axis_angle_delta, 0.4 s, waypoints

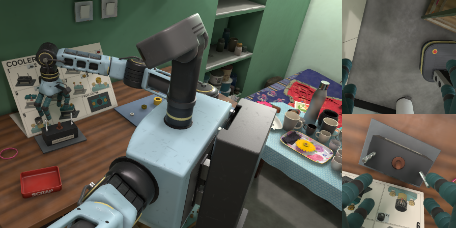R 606 -154 133, 0 -1 -100, 6 100 -1, 65, tips 19 -40 131, 19 41 131, -19 41 131, -19 -42 131. L 337 472 221, 0 0 -100, 0 -100 0, 112, tips 19 66 131, 19 -66 131, -19 -66 131, -19 66 131. Base. Camera -160 576 811, 32 -78 -55, -89 -44 11

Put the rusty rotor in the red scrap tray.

right position: -0.1 0.0 -1.2; rotation: 0.26 0.10 0.96 0.5; gripper: 2.9; thumb: 0.0 1.9 0.0; index: 0.0 -1.9 0.0; middle: 0.0 -1.9 0.0; ring: 0.0 1.9 0.0
left position: 0.0 -0.1 0.0; rotation: 0.48 -0.85 -0.22 0.1
base: 0.0 0.0 0.0
